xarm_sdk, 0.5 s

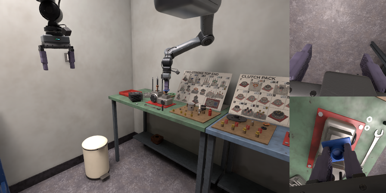R 345 -325 144, 0 0 -100, -45 89 0, 25. L 325 458 361, 0 0 -100, 0 -100 0, 94. Base. Camera -405 679 403, 68 -68 -25, -71 -70 -1
right.set_servo_cartesian([344.8, -325.5, 143.8, 179.7, -0.1, -153.4])
right.set_gripper_position(227)
left.set_servo_cartesian([324.5, 458.3, 361.2, -180.0, 0.0, 0.0])
left.set_gripper_position(850)
base.move(0.0, 0.0, 0.0)

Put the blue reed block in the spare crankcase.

right.set_servo_cartesian([345.8, -324.8, 137.6, 180.0, -0.8, -153.5])
right.set_gripper_position(1)
left.set_servo_cartesian([325.0, 457.8, 361.2, -180.0, 0.0, 0.0])
